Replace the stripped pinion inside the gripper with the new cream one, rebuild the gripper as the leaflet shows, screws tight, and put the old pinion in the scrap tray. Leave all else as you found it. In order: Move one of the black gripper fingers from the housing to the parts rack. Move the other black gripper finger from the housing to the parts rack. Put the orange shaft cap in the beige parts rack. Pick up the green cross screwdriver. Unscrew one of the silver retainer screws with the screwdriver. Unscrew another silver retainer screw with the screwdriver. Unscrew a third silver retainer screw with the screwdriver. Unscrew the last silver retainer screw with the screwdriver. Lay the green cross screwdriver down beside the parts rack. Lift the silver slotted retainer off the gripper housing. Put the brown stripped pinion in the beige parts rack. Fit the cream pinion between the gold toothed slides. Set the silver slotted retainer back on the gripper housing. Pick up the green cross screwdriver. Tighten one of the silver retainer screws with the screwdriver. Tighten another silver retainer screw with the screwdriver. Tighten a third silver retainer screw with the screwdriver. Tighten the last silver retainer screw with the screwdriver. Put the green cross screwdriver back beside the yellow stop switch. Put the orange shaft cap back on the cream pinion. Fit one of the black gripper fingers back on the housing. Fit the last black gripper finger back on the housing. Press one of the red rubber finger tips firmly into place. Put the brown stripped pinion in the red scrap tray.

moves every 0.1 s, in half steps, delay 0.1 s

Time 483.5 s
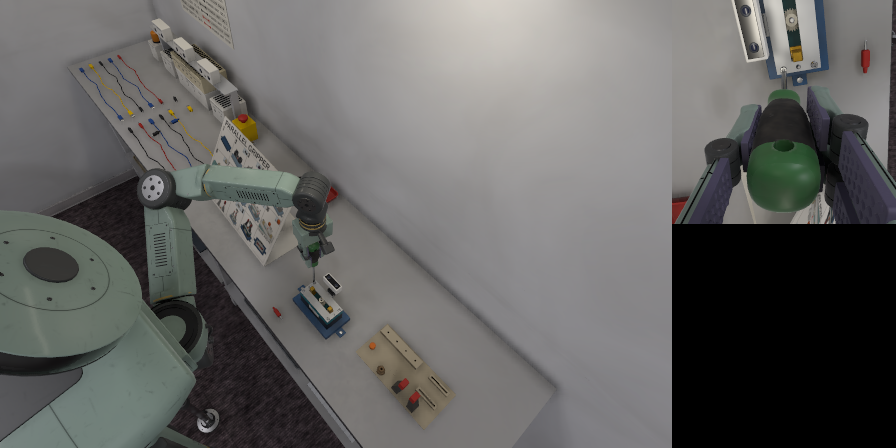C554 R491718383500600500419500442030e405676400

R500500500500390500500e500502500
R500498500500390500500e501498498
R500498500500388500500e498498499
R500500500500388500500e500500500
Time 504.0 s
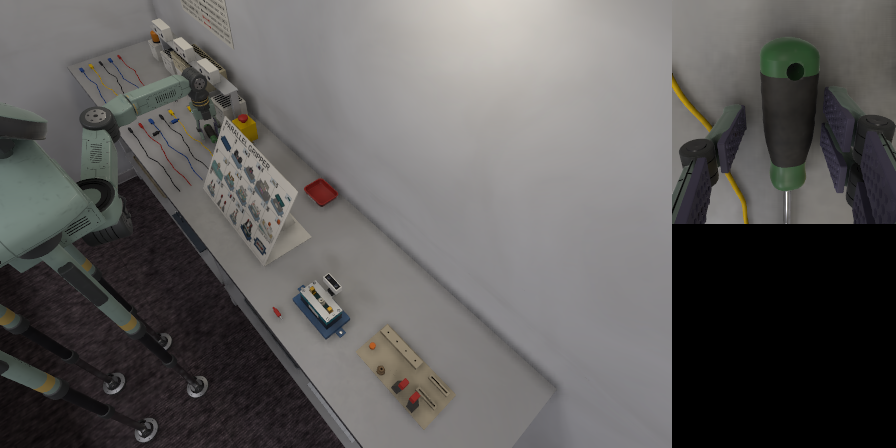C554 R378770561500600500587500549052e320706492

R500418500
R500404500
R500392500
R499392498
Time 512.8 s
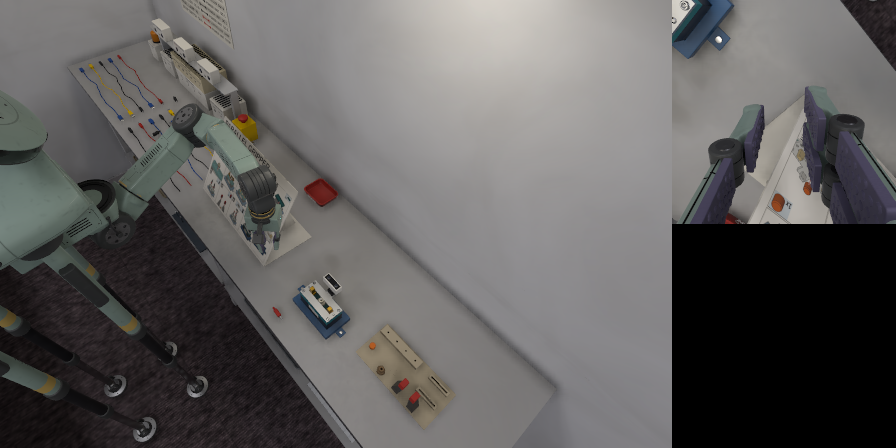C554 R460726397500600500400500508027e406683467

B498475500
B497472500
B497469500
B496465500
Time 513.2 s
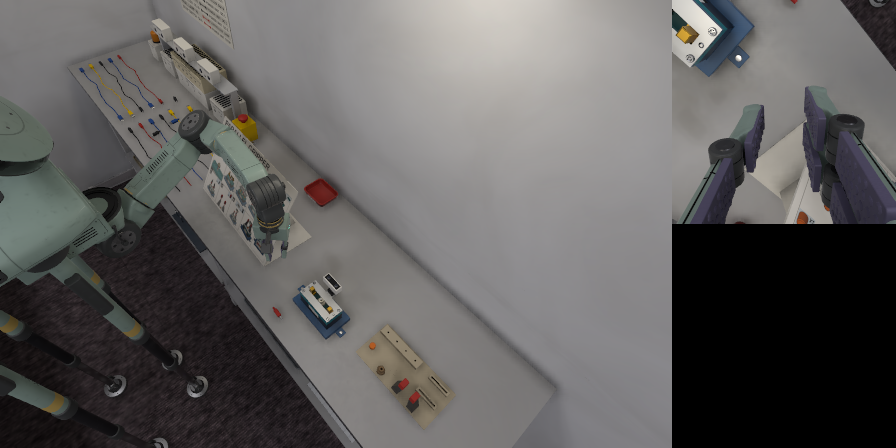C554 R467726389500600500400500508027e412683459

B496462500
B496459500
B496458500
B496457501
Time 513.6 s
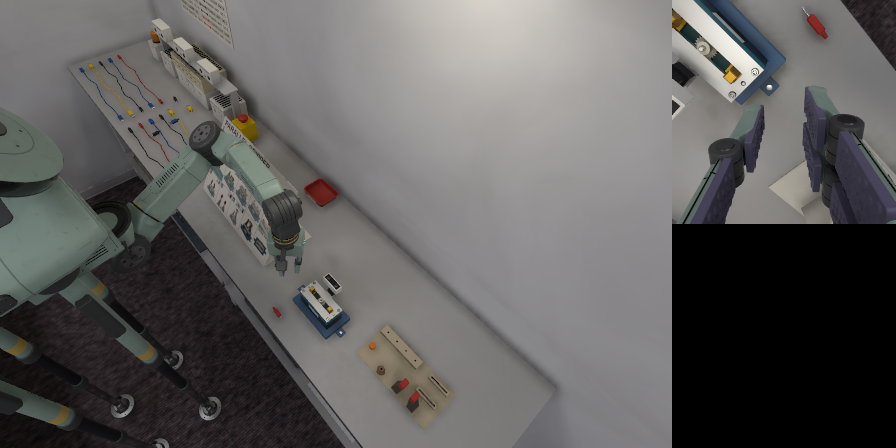C554 R477726377500600500400500508027e423683447

B496455501
B496455500
B495455500
B495456500
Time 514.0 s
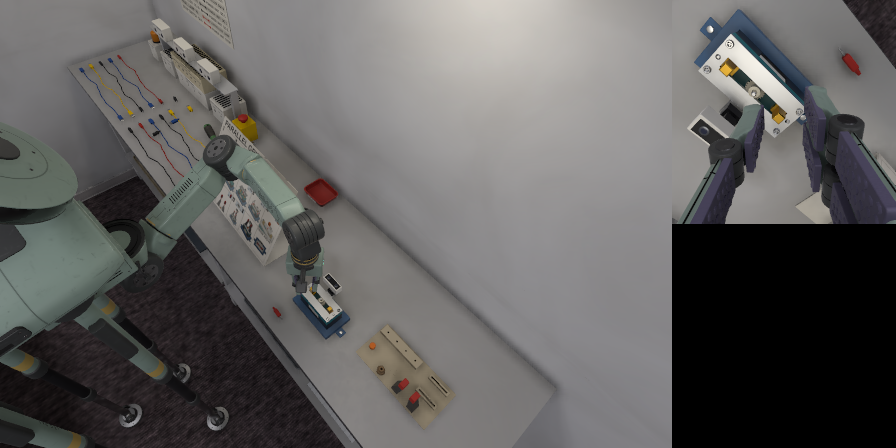C554 R489726364500600500400500508027e435683434

B495457500
B496459500
B497462500
B497464500
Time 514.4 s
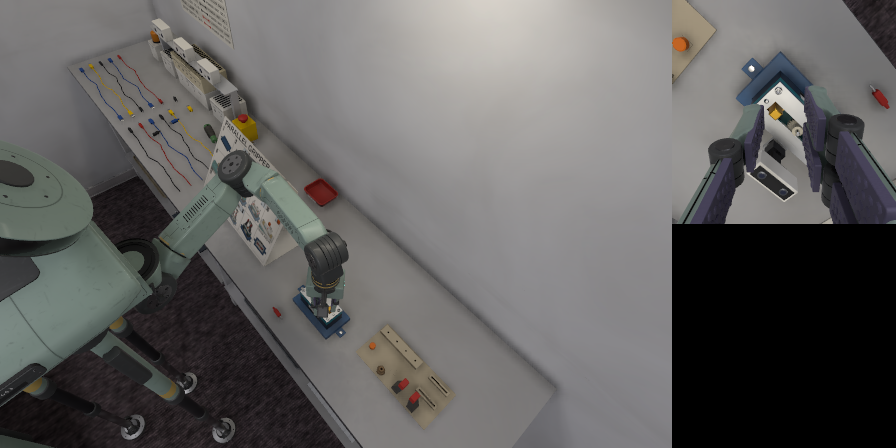C554 R501726350500600500400500508027e447683420

B497468500
B497471500
B497476500
B498479500
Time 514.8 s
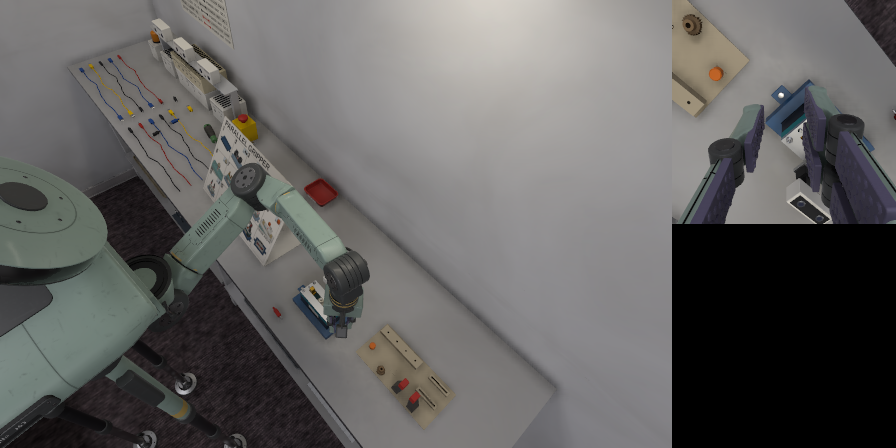C554 R510726339500600500400500508027e456683409

B498484500
B499489500
B499494500
hold
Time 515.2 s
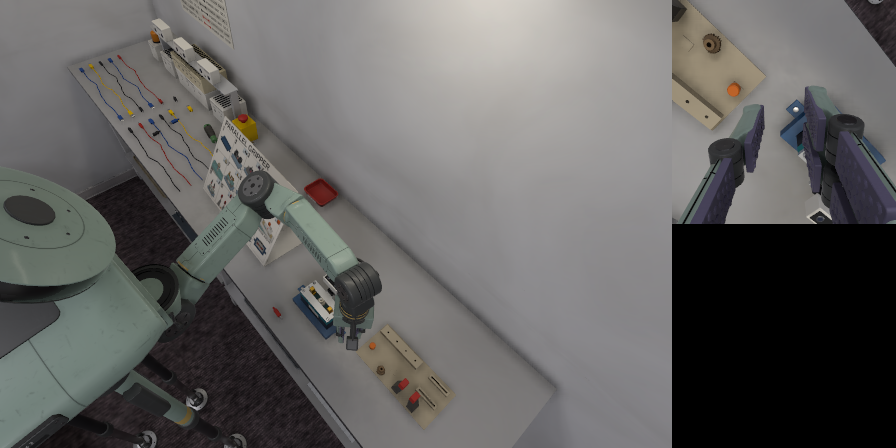C554 R515726334500600500400500508027e460683404

hold
hold
R506500502500508500500
R514500505500516500500
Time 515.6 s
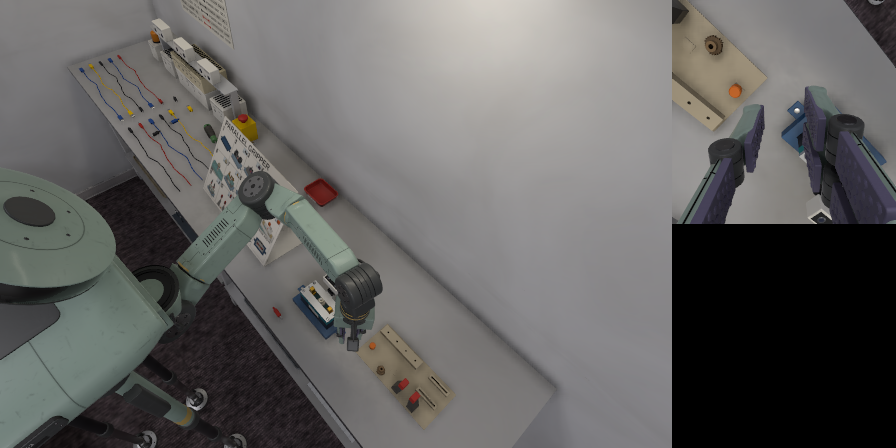C554 R515726334500600500400500508027e461683403

R522500511500526500500
R526500511500532500500
R528500512500536500500
R530500514500538500500
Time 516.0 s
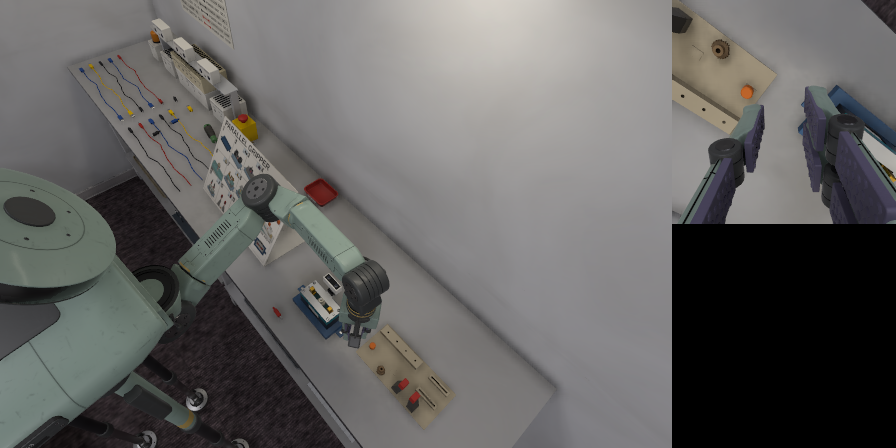C554 R519726335500600500403500524027e463685403

R530502514500538500500
R532502513501538498500
R532508513501538498500
R531514512500536500500
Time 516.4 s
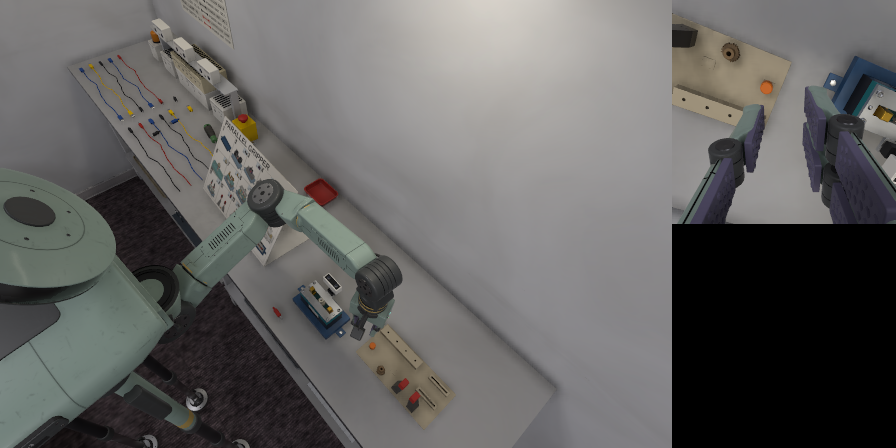C554 R526726338500600500413500550027e466688402

R528526512500536500500
R526540511500532500500e504512501
R520564509501526498500e498508506
R515582506501518498500e499520509
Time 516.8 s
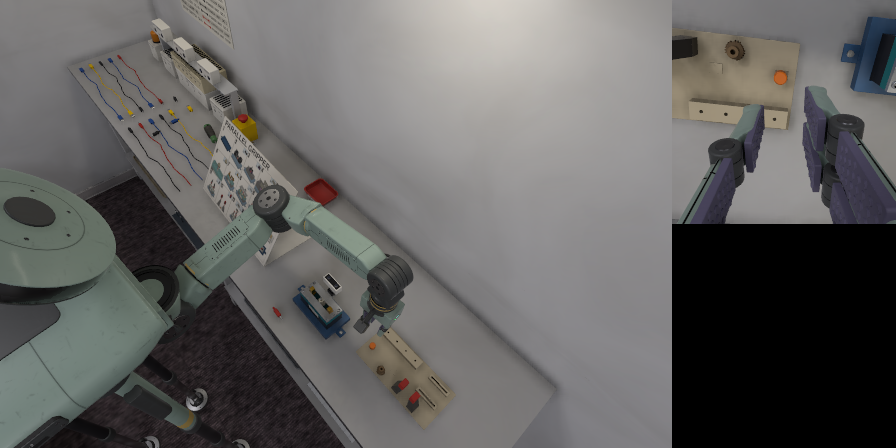C554 R532732340500600500429500570027e468692401

R507594505
R503592502
R500578500
R498556499
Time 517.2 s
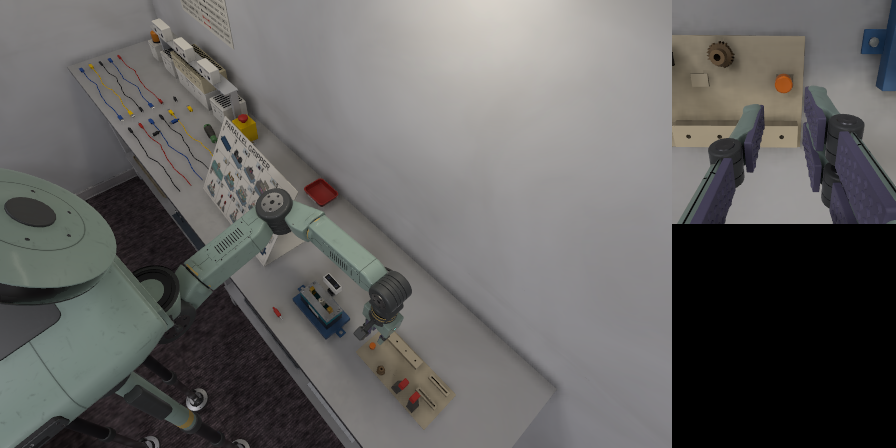C554 R534750341500600500435500576027e468698403

R498528499
R500508500
hold
hold
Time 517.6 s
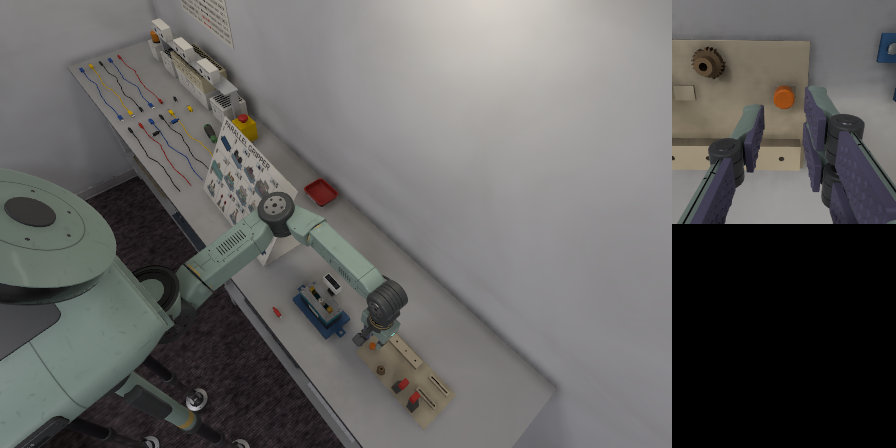C554 R534757341500600500435500576027e469702404

R502514501
R500528503500502500500
R499540502
R500542500
R500540500
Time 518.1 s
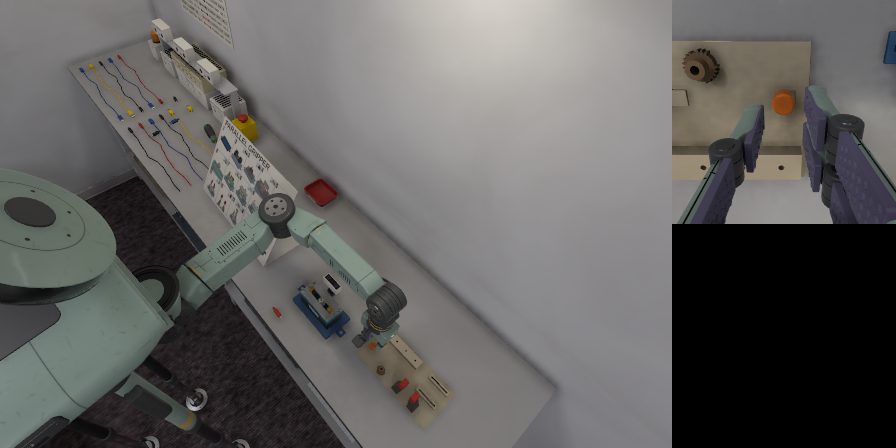C554 R534762341500600500435500576027e469704404

R500530500
R500518500
hold
hold
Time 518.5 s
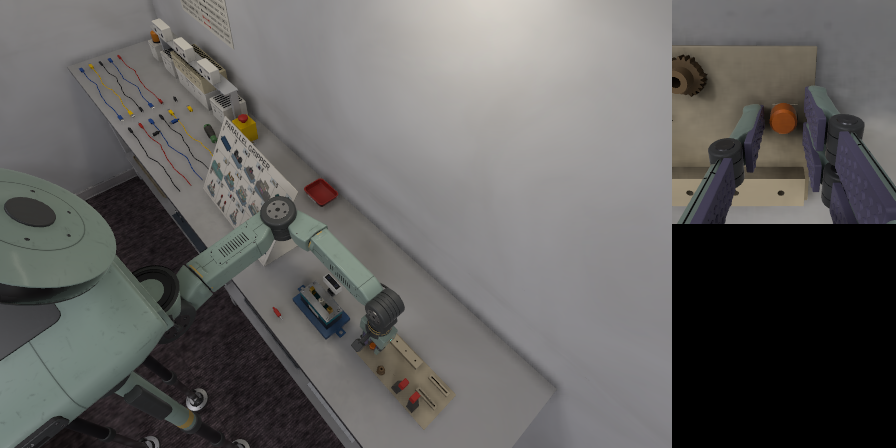C554 R534769342500600500435500576027e469708404

hold
R500500500500500500473
hold
hold
hold
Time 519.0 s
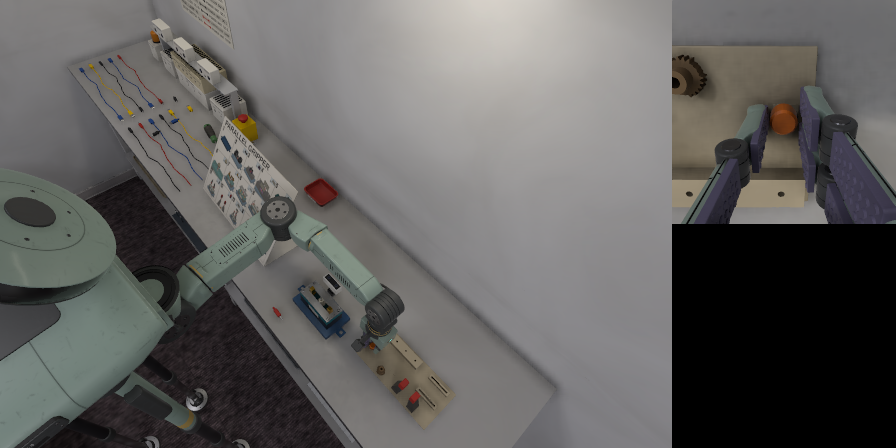C554 R534769341500600500435500576017e469708404

hold
hold
hold
hold
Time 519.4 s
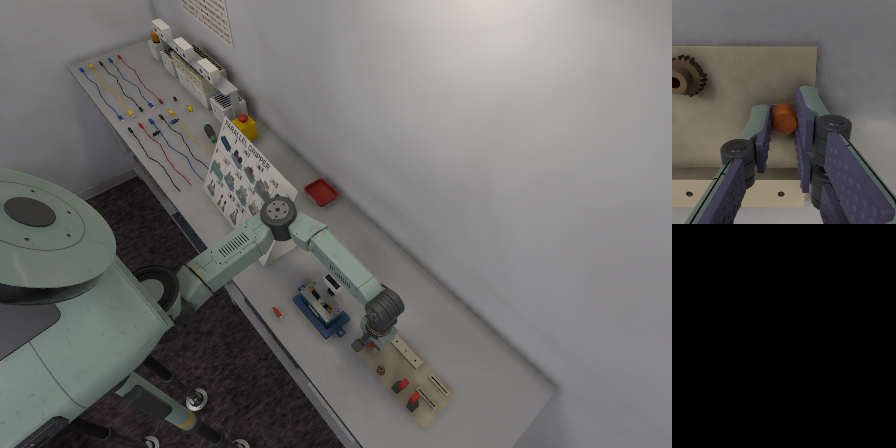C554 R534769341500600500435500576015e469708404

hold
hold
R500478500
R500452500
R500424500
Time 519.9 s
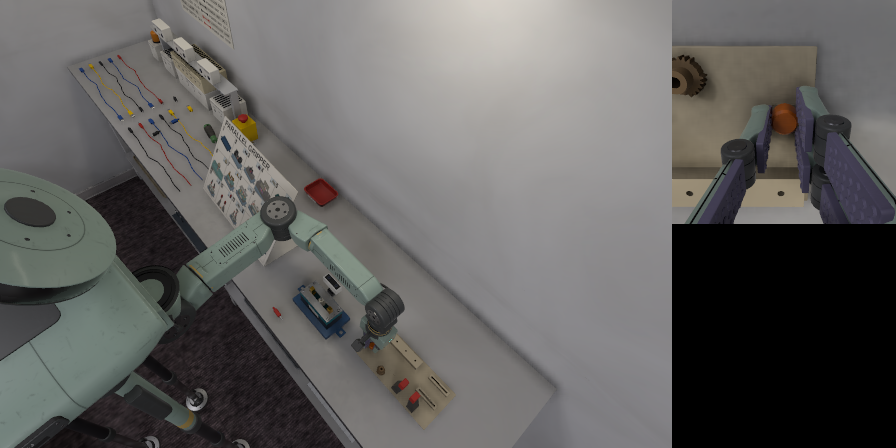C554 R534767341500600500435500576015e469707404

R500410500
R499404502500498500500
R495408504
R486416510500494500500
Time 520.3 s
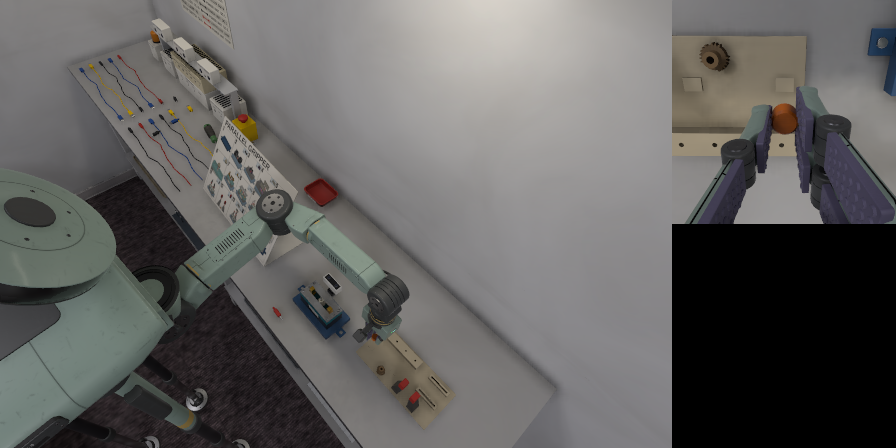C554 R534750342501600500435500576015e468698403

R477426518499490502500
R466442527499486502500
R456454535500482500500
R442470544502474501500
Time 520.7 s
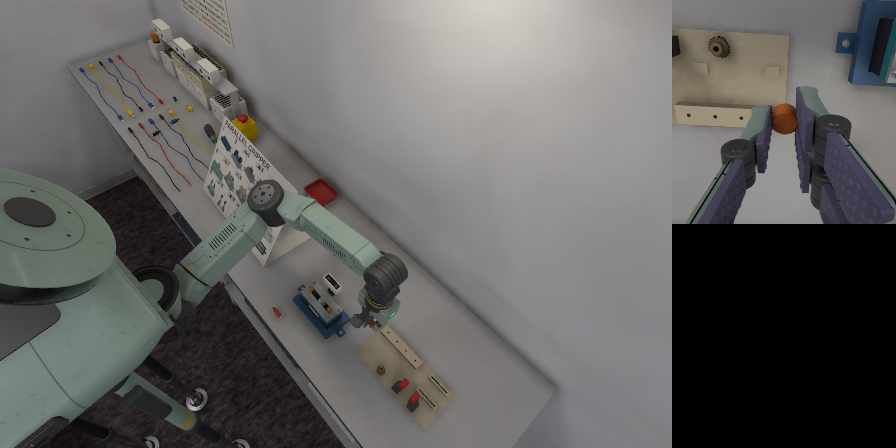C554 R529734345500600499430501572015e463691405

R430480551500470503500
R422492558499466502500
R416498563499464502500
R419500563499466502500
